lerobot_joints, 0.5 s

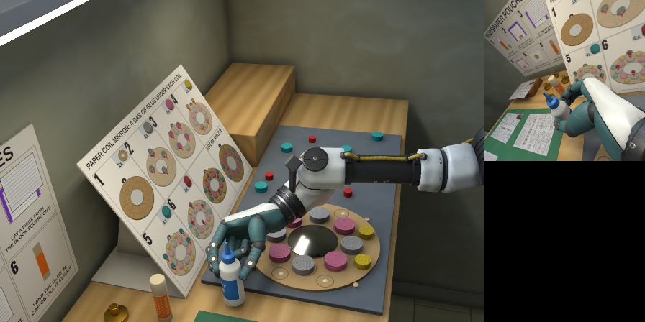R joints 16 11 75 69 -43 11, 577 -149 73, 23 88 -41, 96 -26 -3, 29, tips 15 22 125, 24 66 125, 6 67 125, -10 43 56, -22 41 51. Torso joints 435. Base. Camera 465 486 684, 10 -84 -53, -99 -8 -7
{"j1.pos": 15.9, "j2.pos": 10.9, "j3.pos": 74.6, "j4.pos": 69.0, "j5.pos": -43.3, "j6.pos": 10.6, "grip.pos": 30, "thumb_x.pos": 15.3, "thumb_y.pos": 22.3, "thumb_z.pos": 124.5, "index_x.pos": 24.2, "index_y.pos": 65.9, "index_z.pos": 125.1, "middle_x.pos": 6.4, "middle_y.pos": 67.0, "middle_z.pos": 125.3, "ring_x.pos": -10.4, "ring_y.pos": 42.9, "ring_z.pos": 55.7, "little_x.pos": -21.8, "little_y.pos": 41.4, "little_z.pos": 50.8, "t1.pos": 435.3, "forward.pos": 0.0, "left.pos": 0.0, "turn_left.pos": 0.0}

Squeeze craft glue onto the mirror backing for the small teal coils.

{"j1.pos": 17.1, "j2.pos": 10.9, "j3.pos": 71.1, "j4.pos": 72.1, "j5.pos": -42.8, "j6.pos": 6.1, "grip.pos": 15, "thumb_x.pos": 16.9, "thumb_y.pos": 42.3, "thumb_z.pos": 119.5, "index_x.pos": 22.6, "index_y.pos": 57.0, "index_z.pos": 123.0, "middle_x.pos": 6.3, "middle_y.pos": 57.0, "middle_z.pos": 122.0, "ring_x.pos": -10.7, "ring_y.pos": 43.2, "ring_z.pos": 55.5, "little_x.pos": -21.2, "little_y.pos": 40.9, "little_z.pos": 51.7, "t1.pos": 435.3, "forward.pos": 0.0, "left.pos": 0.1, "turn_left.pos": 0.0}
